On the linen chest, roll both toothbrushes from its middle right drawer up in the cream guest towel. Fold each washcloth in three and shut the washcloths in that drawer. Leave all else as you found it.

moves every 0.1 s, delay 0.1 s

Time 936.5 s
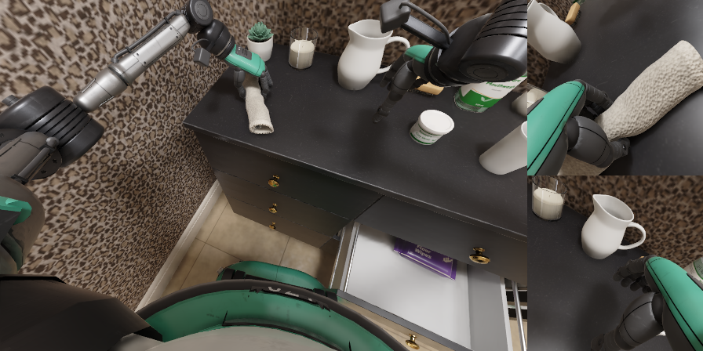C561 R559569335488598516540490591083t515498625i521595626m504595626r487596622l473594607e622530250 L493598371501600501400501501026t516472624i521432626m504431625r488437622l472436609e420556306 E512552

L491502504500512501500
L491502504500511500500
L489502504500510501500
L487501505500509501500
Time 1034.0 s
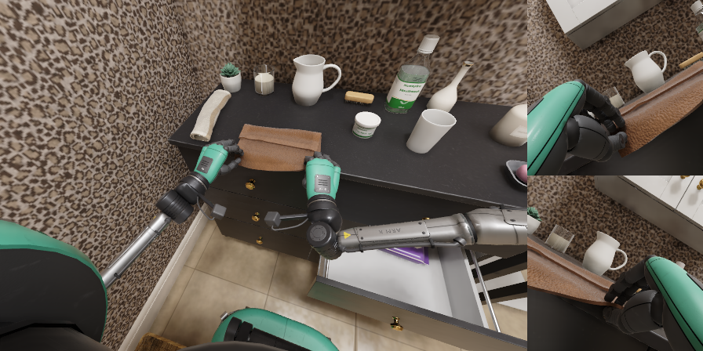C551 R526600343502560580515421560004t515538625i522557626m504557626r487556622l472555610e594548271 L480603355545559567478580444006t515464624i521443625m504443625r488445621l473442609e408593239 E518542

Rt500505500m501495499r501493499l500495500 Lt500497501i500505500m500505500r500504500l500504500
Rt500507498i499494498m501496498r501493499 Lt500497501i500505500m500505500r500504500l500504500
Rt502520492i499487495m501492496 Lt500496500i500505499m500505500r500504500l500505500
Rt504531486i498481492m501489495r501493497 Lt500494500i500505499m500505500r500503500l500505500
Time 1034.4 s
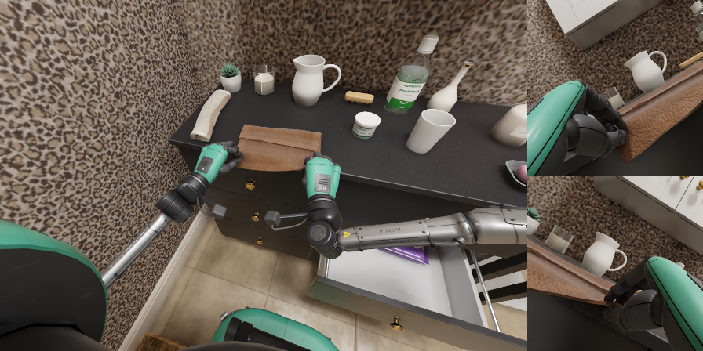C550 R526599343502560580514421559002t515538625i521555627m504554626r487552623l472549610e594548271 L480603355545559567478580444000t515461625i521448626m504448625r488450621l472447609e408593239 E518542

Rt504533484i498478491m501488495r501493496 Lt500493500m500505500
Rt504530486i500480492m500490496r501493497 Li500504499
Rr501495498 L500501501t501489496i499507498m500503499
Rt505531485i501479491m500491495 Lt502475490i498514494m500507496
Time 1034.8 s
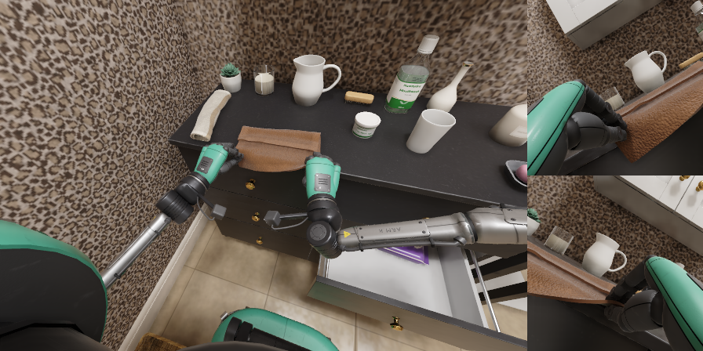C550 R526599344502560580514421559000t513539625i518555627m504552626r487550622l472549610e594548271 L480603355545559567478580444000t515459626i521449626m504452626r488453621l472451609e408593239 E518542

Rt506532485i502478491m501490495r501495498 Lt504465484i497520491m501510495
Rt506533484 Lt505465483i498521490
Li499521490m502509495
Lt505468484
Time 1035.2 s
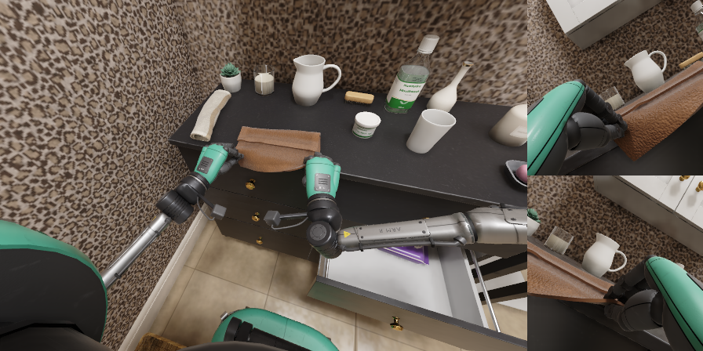C550 R526599344502560580514421559000t515541624i523555627m503552626r487549622l472549610e594548271 L480603355545559567478580444000t514454625i522450626m504453626r488453621l472451609e408593239 E518542

Rr501495498
hold
Lt504468484
hold
Rr502495498
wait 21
R500504499 L500497500499500500500
R500503499 L499495500497500501500
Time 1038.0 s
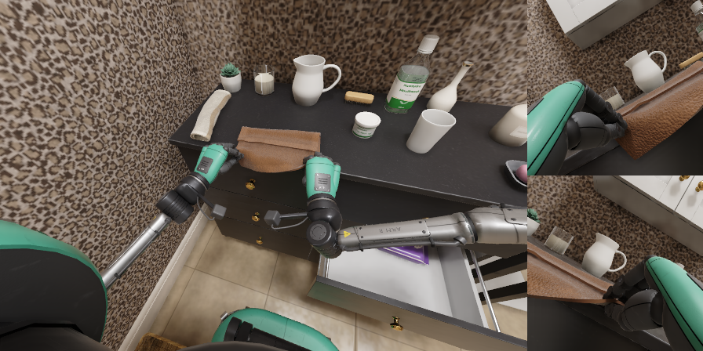C550 R526599344502560580514421559000t515542624i524555627m503552626r488549622l472549610e594548271 L480603355545559567478580444000t515454625i522449626m505453626r488453621l472451609e408593239 E518542

R500502499498500501500 L499491500496500502500
R500501500 L499489500495500502500
R500500500498500500500 L499489502494500502500
R500500499r500496498 L500490505493499503500
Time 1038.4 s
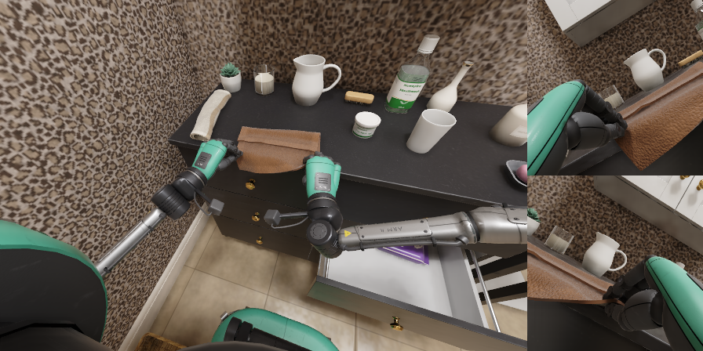C551 R526598343502561579515421560000t515542624i524555627m503552626r488547622l472549610e594548271 L479600355544563563476576440000t515454625i522449626m505452626r488453621l472451609e402589243 E518542

L502491510492499503500
R501501500 L504493514492500503500t500503500i499501499m499497499r500496500l500496500e484479536
R501501500 L505495517493500503500e488480537
L505497518493499503500
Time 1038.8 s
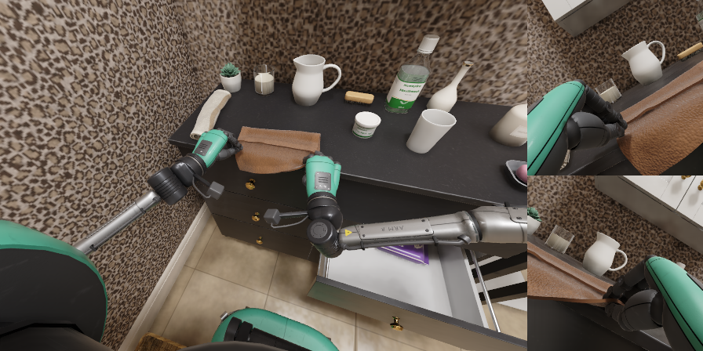C551 R526598343502562579515422561000t514542624i524554627m503552626r488545621l472549610e594547271 L480597358541572556473568432000t515454625i522448626m505452626r488452621l472451609e394581254 E518542

L505499517492499503500t502484493i498511496m500504498
L504501516492499503500t503474488i498516494m500506497
L503504513494499502500m500506497
L502506509495500502500t503482492i499513495m500504498
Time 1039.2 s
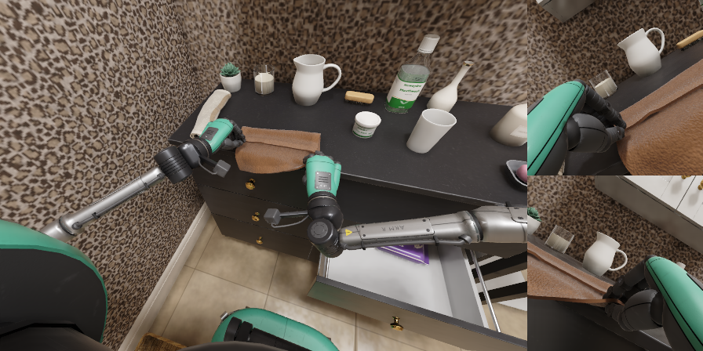C551 R526598343502562579515422561000t514542624i524554627m503552626r488545621l472549610e594547271 L482597365537579548471559425000t514455624i520448626m504450625r488449621l472447609e392574268 E518542

L501508504t503489495i500510496m500503498
L500507502498500501500t503490496i500509497m500503499
L501505502t505468486i498522490m501512496r500504500l500504500
L502501504
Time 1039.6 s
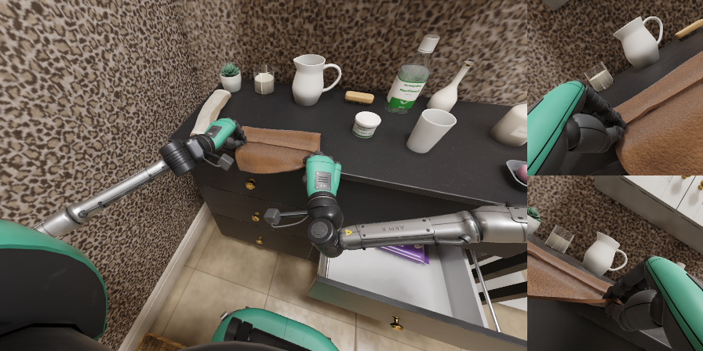C551 R526598343502562579515422561000t514542624i524554627m503552626r488545621l472549610e594547271 L482600368535582544470555422000t514455624i521448626m504451625r488449621l472447609e393573271 E518542

L503501506t505469485
L503501508
L503501509m501510494
L503501510
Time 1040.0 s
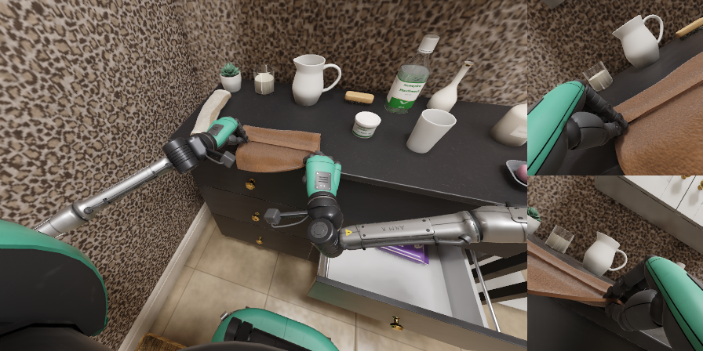C551 R526598343502562579515422561000t514542624i524554627m503552626r488545621l472549610e595547271 L483600370535583544470555422000t514451624i523449626m504452626r488453621l472451609e395574274 E518542

L503501510t504471485
L503500509
L502500507i495521490
L501500505
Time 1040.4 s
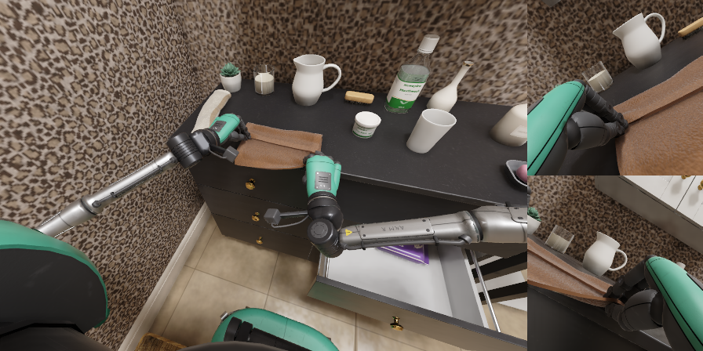C551 R526598343502562579515422561000t514542624i524554627m503552626r488545621l472549610e594547271 L484600374535583544470555422000t516452624i524449626m507453626r488453621l472451609e397575276 E518542

L500497503
L500493501501500499500t503471485i496519492m498509495
L500489499503500499500t502480490i497516493m497505496r500498500l500497500
L500487497504500499500t500493496i498509496m497501498
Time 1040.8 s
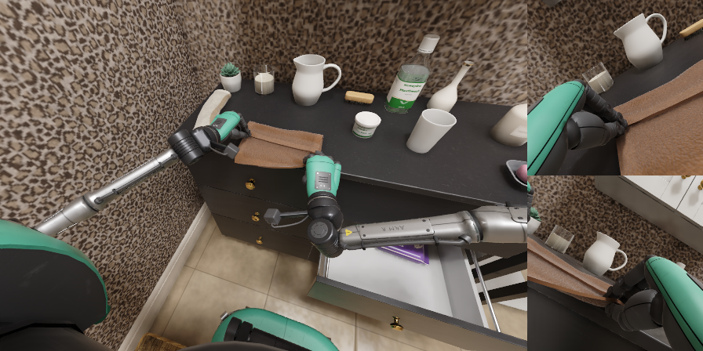C551 R526598343502562579515422561000t514542624i524554627m503552626r488545621l472549610e594547271 L484599375535582544470555422000t516452624i523447626m508453626r488453621l472451609e397574277 E518542

L499488492504500498500t499509500i497498499m498493500r500493500l500492500
L496490486504500498500t500506500i497496500m499496500r500497500l500497500
L494493479504501499500t500511501i498496499m499493500r500493500l500494500
L493495475504501499500t500507502i499499500m499495501r500497500l500497500e488498476
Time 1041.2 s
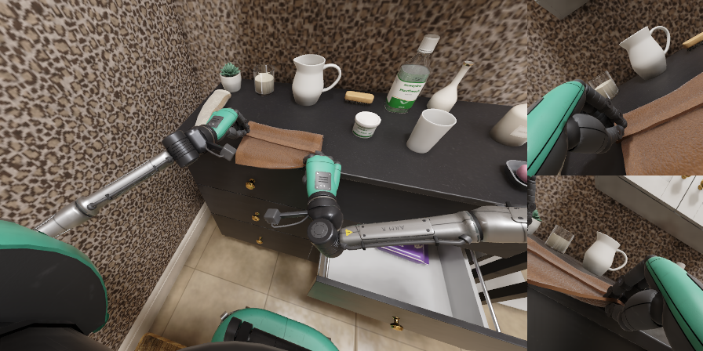C551 R526598343502562579515422561000t514542624i524554627m503552626r488545621l472549610e594547271 L484594372537579549472560425000t515454623i523446626m505450624r488448621l472445609e395575273 E518542

L494498475504501498500t500509501i499494500m500491501r500492500l500493500e491501473
L494501476505500498500t500504500i499497500m500496500r500497500l500496500e495506471
L494505478505500498500t500508500i499493500m500492500r500492500l500492500e500511468
L494507479505501498500t500502500i500498500m500499500r500498500l500498500
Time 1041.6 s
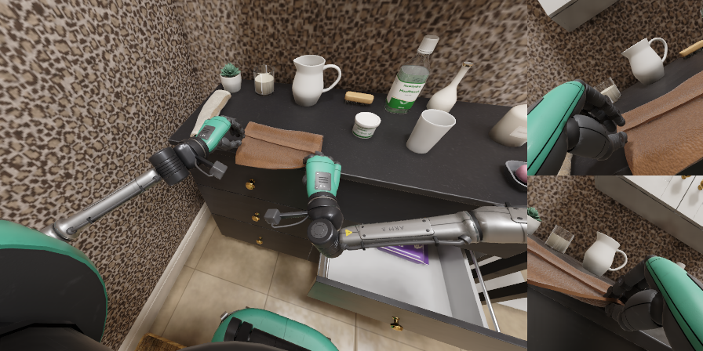C550 R526598343502562579514422561000t514542624i524554627m503552626r488545621l472549610e595547271 L481593362540575554472565429008t515464624i521442625m504441625r488441621l472439609e392576262 E518542

L495508482504501498500t500506500i500494500m500494500r500494500l500494500
L495510484504500499500t500502500i500498500m500498500r500498500l500498500
L497509488503500499500t500507500i500493500m500493500r500493500l500493500
L498507492502500499500t500511500i500489500m500489500r500489500l500489500
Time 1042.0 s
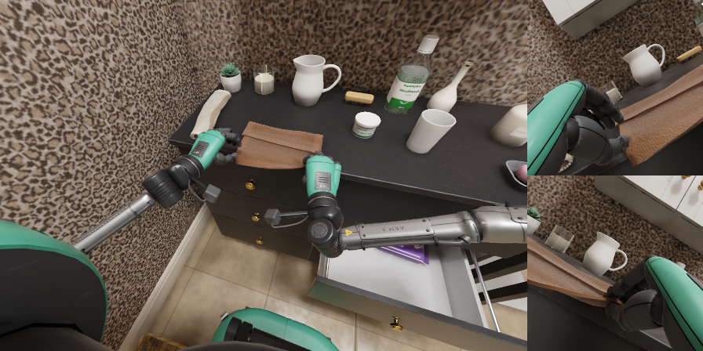C551 R526598343502562579514422561000t514542624i524554627m503552626r488545621l472549610e595547271 L479596354542570558474571434019t515470624i521436625m504436625r487436621l472433609e394581249 E518542

L499504496t500512500i500488500m500489500r500489500l500489500
hold
Li500497500m500497500
hold
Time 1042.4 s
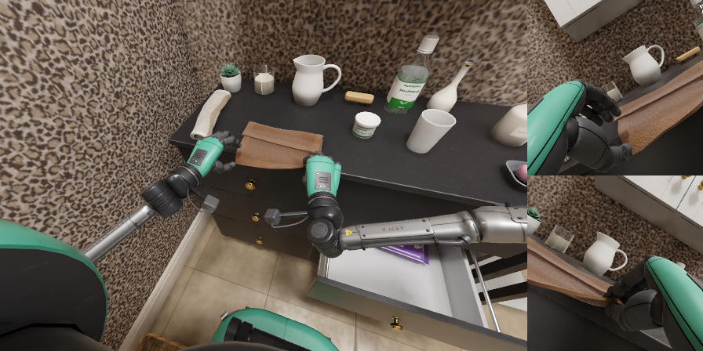C551 R526598343502562579514422561000t514542624i524554627m503552626r488545621l472549610e594547271 L478598352542568560475572435042t515481624i521424625m504425625r487424621l472422609e395583244 E518542

Lm500499500r500499500
L501502498501500500500
L501504496502500499500t500501500i500499500m500499500r500499500l500499500
L500507494503500499500
L500509494505500498500t500501500m500499500r500499500l500498500
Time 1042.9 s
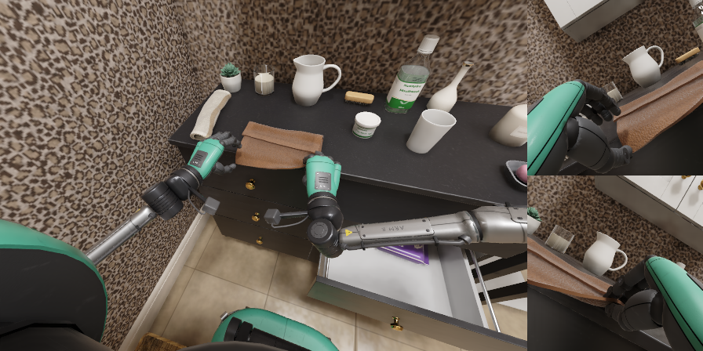C551 R526598343502562579514422561000t514542624i524554627m503552626r488545621l472549610e595547271 L478598351543567560475573436044t515483624i521424625m504423625r487423621l472421609e397584242 E518542

L501511494506500498500t500501500i500499500
L503513494506500498500
L505515496507500497500
L506515498507500497500
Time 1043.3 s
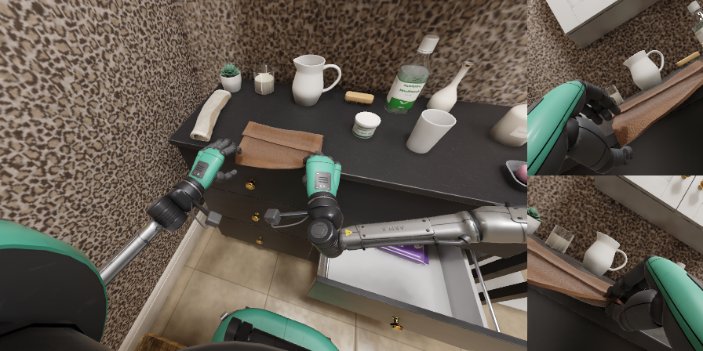C551 R526598343502562579514422561000t514542624i524554627m503552626r488545621l472549610e594547271 L479602349544561565477578442046t515484624i521423625m504423625r487422621l472420609e405590234 E518542

L505512501507500497500
L504508502506501498500t500499500i500501500l500501500
L503505505506501498500
L503502507505500498500r500501500
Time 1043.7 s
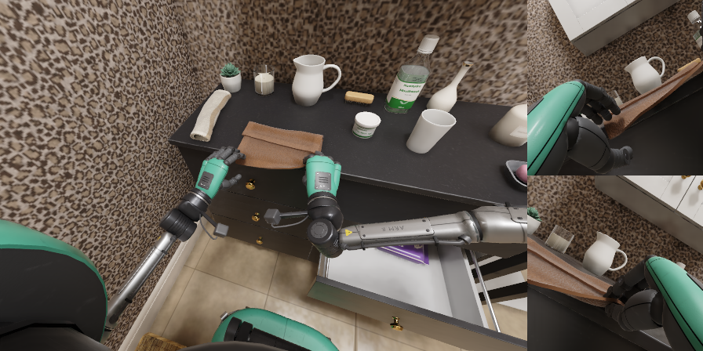C551 R526598343502562579515422561000t514542624i524554627m503552626r488545621l472549610e594547271 L481607349547552571480585451046t515484624i521422625m504423625r487422621l472420609e418597228 E518542

L502501507504500498500m500501500
L501500506503500499500t500497500i500503500m500503500r500502500l500504500
L501498504t500495500i500505500m500505500r500505500l500506500
L501497503499500500500t500493500i500507500m500507500r500507500l500506500
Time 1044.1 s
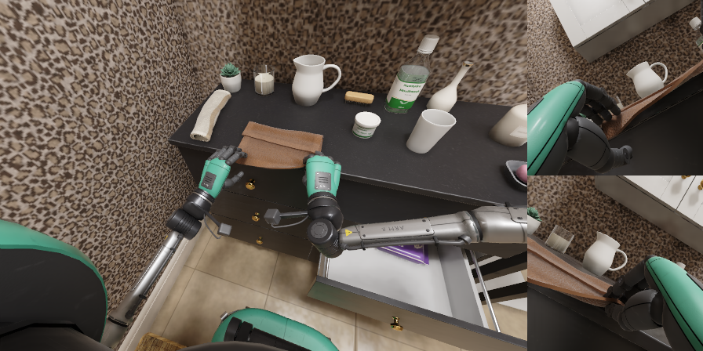C551 R526598343502562579515422561000t514542624i524554627m503552626r488545621l472549610e594547271 L482607352548546574482588456044t515483624i521424625m504424625r487423621l472421609e424599229 E518542

L501496503t500494500m500505500r500510500l500506500
L500496503t500494500i500507500m500507500r500506500l500508500
L500497503499500501500t500491500i500511500m500511500r500509500l500508500
L501497503498500501500t500496500i500506500m500505500r500505500
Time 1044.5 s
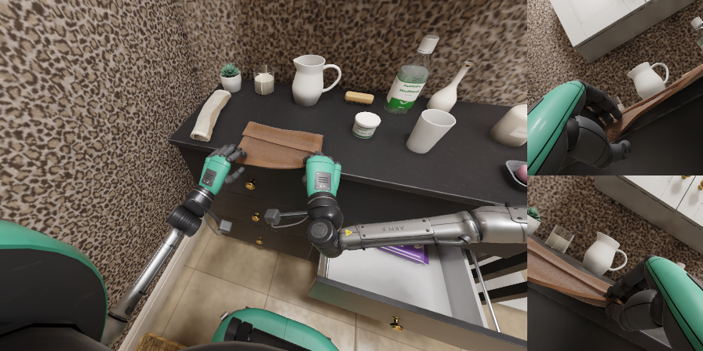C550 R526598343502562579514422561000t514542624i524554627m503552626r488545621l472549610e594547271 L482606353548547574482588456029t515475624i521431626m504430625r487432621l472430609e422599231 E518542

L501497503t500496500i500506500m500506500r500505500l501505500
L500498503t500496500i500506500m500506500r500505500l501505500
L500499503m500506500r500505500l500505500
L500500502499500500500t500495500i500507500m500507500r500505500l500505500
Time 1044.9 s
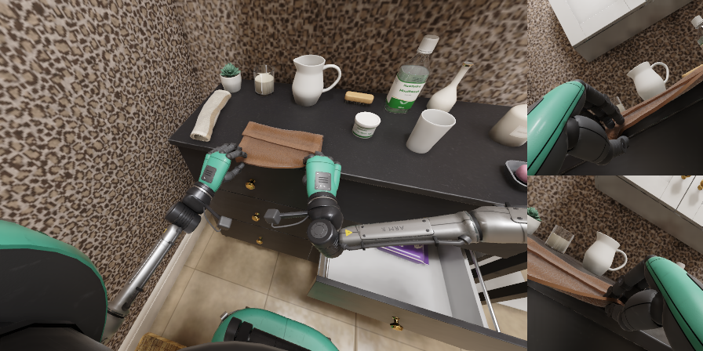C550 R526598343502562579515422561000t514542624i524554627m503552626r488545620l472549610e594547271 L482604354548548573481587455015t515469625i521440626m504437626r487439622l473438609e420599232 E518542

Lt500495500i500507500m500507499r500505500l500505500
Lt500494500i500507499m500508499r500506500l500505500
L500502502t499493499i500508498m501503498r500506500l500505500
Lt499492499r500506499l500505500
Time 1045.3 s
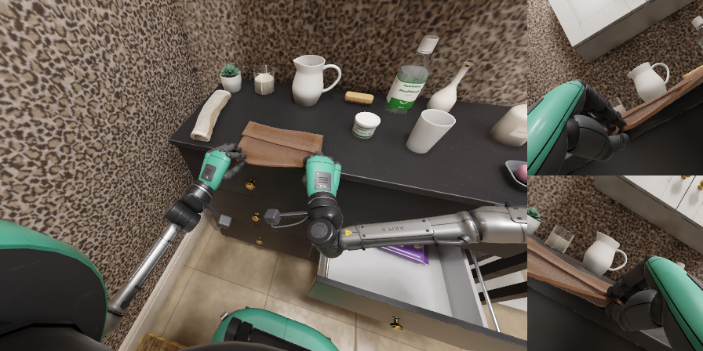C550 R526598343502562579515422561000t514542624i524554627m503552626r488544620l472549610e594547271 L482604354548548573481587454007t516466625i521447626m503441627r487444622l472444609e419598233 E518542

Lt499496499i500503499m501504498r500508499l500506500
L500503501t500485495i499508497m500507498
Lt501473489i498515494m500510497
Lt503465483i497518491m500512495
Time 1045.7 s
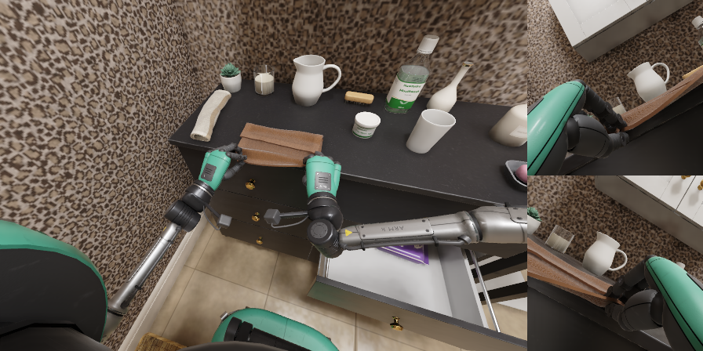C550 R526598343502562579515422561000t514542624i524554627m503552626r488544620l472549610e594547271 L482604354548549573481587454004t516465626i522449626m504443626r487451622l472451609e419598233 E518542

Li497518492m501512495
hold
hold
hold
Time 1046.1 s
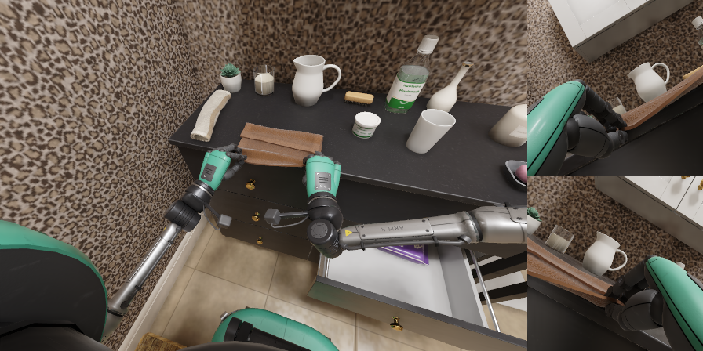C550 R526598343502562579515422561000t514542624i524554627m503552626r488544620l472549610e594547271 L482603354548548573481587454000t515462625i521449626m504445626r487452622l472451609e419598233 E518542

hold
hold
hold
R501499502499500501500 L500501502498499501500
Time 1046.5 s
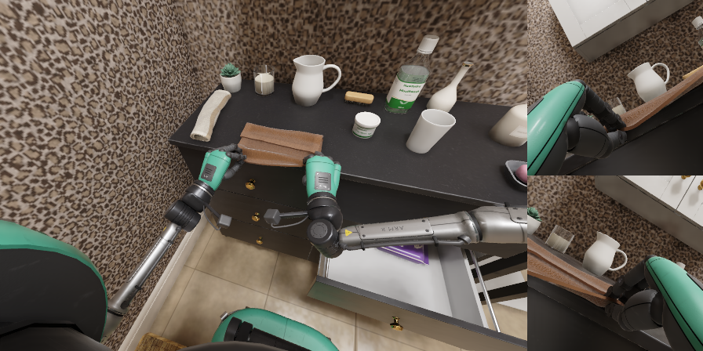C550 R526598343502562579515422561000t514542624i524554627m503552626r488544620l472549610e594547271 L482603354548548573482587454000t515462625i520449626m505445626r487453622l472451609e419598233 E518542

R501497502497500501500 L500498502496500501500
R502494503496500501500 L500495503494500502500
R502492504495500502500 L499491504493500502500
R502490505495500503500 L500488504492500502500
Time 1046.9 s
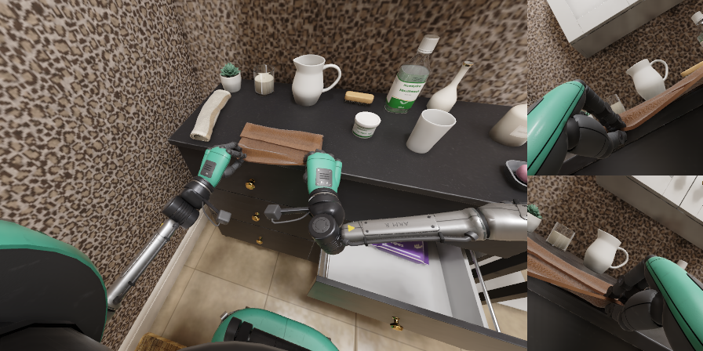C551 R526597344501565576515425564000t514542624i524554627m502552626r488544620l472549610e595546270 L482602355547554570480584449000t515462624i520449626m505446626r487453622l472452609e415597235 E518542

R503489505494500503500 L500486505492501503500
R503490505493500502500 L500486505491501503500
R503491506492500502500e505486498 L500487506490500503500
R504491507491500503500e505486498 L501488507490500503500e471470536
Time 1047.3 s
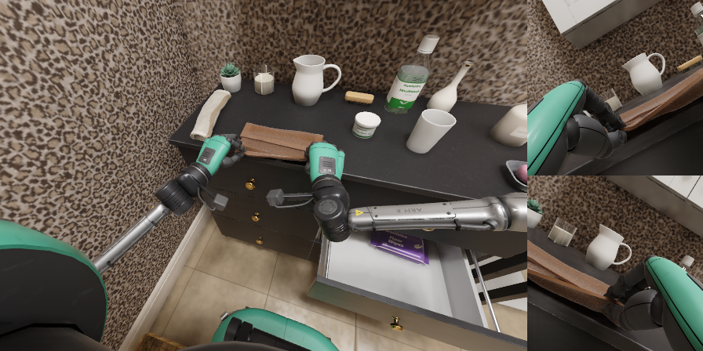C551 R527593345498572570518432571000t514542624i524554627m502552626r488544620l472549610e598543269 L482598356546564562476576439000t515462624i520449626m505446626r487453622l472452609e402589245 E518542

R504492507491500503500e505487498 L502488508490500504500
R503493508491501503500 L501489509490500504500
R504493509491501503500 L501489510490499504500
R504494508491501503500 L502490511490499503500
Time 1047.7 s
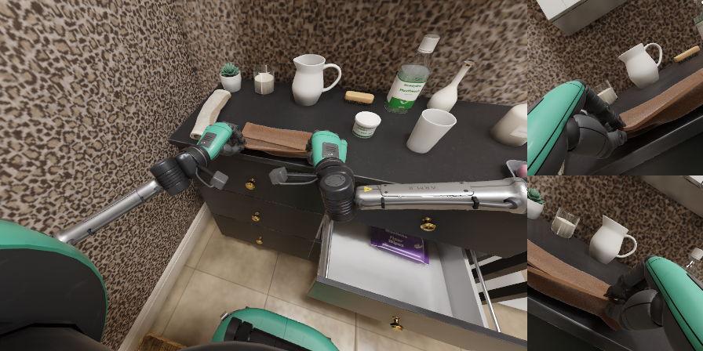C551 R527591348495580560521442579000t514542624i524554627m502552626r488544620l472549610e599537269 L483594359542574552473565429000t515462624i520449626m505446626r487453622l472452609e392577260 E518542

R504495508491501503500 L502491511490500503500
R504495508492501503500 L501493512490500504500
R505495509492501503500 L501494511490499504500
R505496509491501503500 L501495511490499503500t504468485
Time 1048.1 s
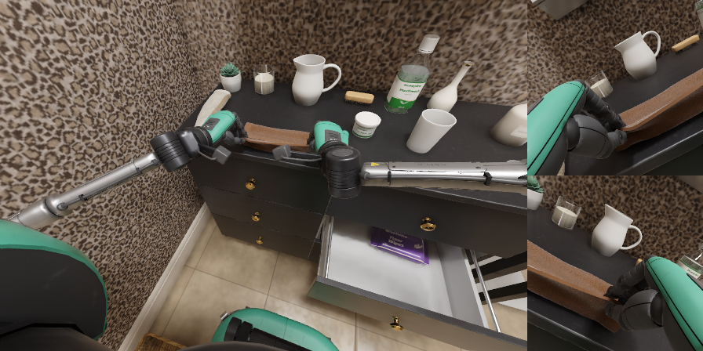C551 R528589351492586550523453585000t514542624i524554627m502552626r488544620l472549610e600534268 L484591363538583541470553420000t515462624i520449626m505447625r487453622l472452609e389566273 E518542

R505496509491501503500e499490501 L501495511490499503500
R504496509491501503500e497490502 L501496512490499503500
R505497509491501503500e498491501 L502496512490499503500i499520491
R505497509491501503500 L502496512490499503500
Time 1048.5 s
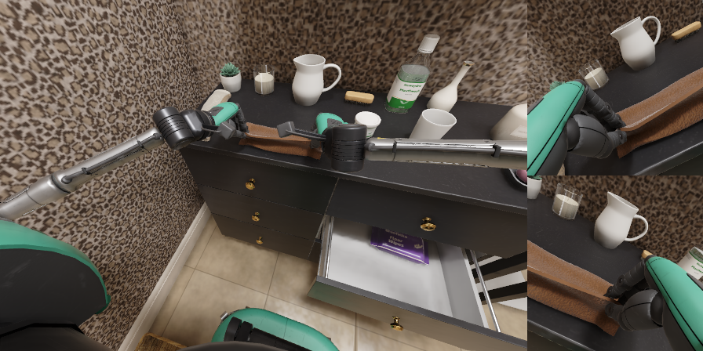C551 R529588354488592538526466590000t514542624i524554627m502552626r488544620l472549610e600531269 L485590367534590529469539413000t515462624i520449626m505447625r487453622l472452609e392563281 E518542

R505497509492501503500 L502497511490499503500
R505498509492501503500 L502497511490499504500
R505499509491501503500 L502497512490500504500
R506499509491501502500 L502498512491500503500
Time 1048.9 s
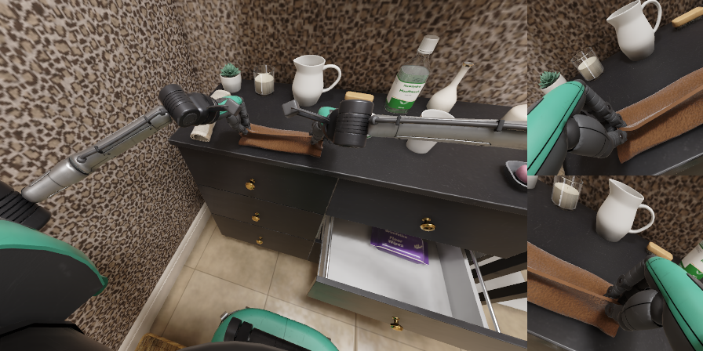C550 R530588358484595526528479594000t514542624i524554627m502552626r488544620l472549610e598529270 L486589371529594516469525408000t516461624i521449626m505448625r487453622l472452609e397564288 E518542

R506498509491501502500 L502499512491499503500
R505499509492501502500 L502500512490499503500
R505500509492501503500 L502501513490499504500
R506502509491501503500e493497505 L502502513490499504500
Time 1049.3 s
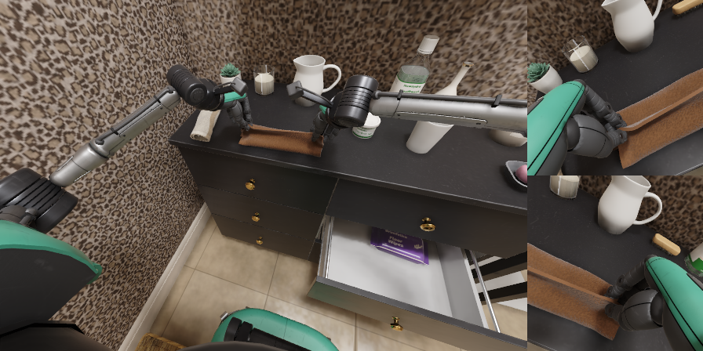C550 R531588361481597514529492595000t514542624i524554627m502552626r488544620l472549610e596528272 L487590375525597502469510406000t516461624i521449626m505448625r487453622l472452609e404565295 E518542

R506502509491501502500 L502503513490499503500
R506502509491501502500 L502504513491500503500
R505502509491501503500 L502504513491500504500
R506503509492501502500 L502505512491499504500
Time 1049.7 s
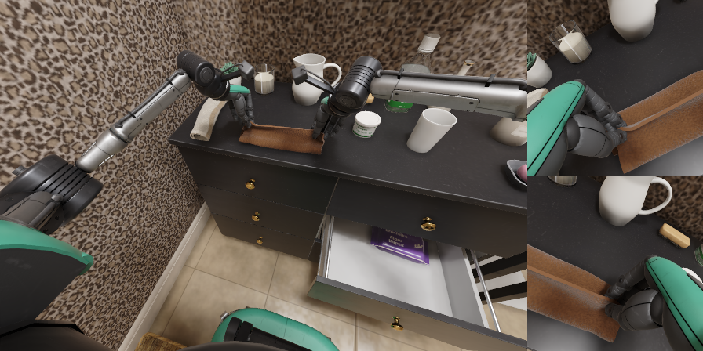C551 R532589364477597502530506595000t514542624i524554627m502552626r488544620l472549610e592528274 L488591379521597488469495405000t516461624i521448626m505448625r487453622l472452609e413565301 E518542

R506503509492500502500 L503505512491499503500
R506504509492500502500 L502506512491500503500
R506506509492501502500 L502507511492500503500
R506506508493501502500 L502508510494500503500
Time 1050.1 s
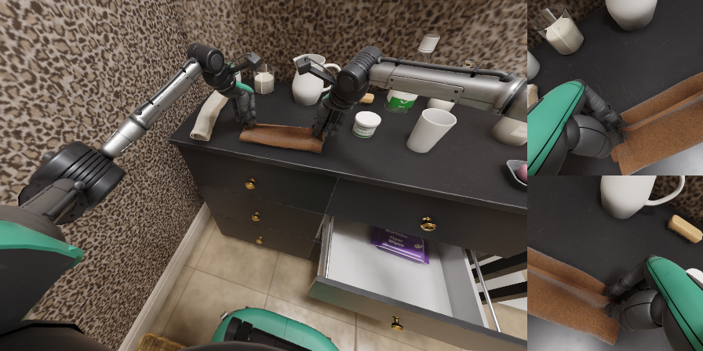C551 R533590367473596490530518594000t514542624i524554627m502552626r488544620l472549610e587530277 L490593383517595475470481407000t516461624i521448626m505448625r487453622l472452609e422563307 E518542

R505506506494500502500 L502507509495500503500
R505505505495500501500 L501506507496500502500
R504504504 L500504505497500501500
R503502502498500500500 L499502503499500501500
